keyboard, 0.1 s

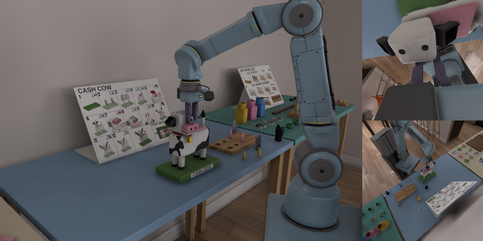R 32 255 948, 0 100 -2, 66 1 75, 19. Base. Camera 461, 0 27 96, 100 -2 0

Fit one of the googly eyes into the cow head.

> z15
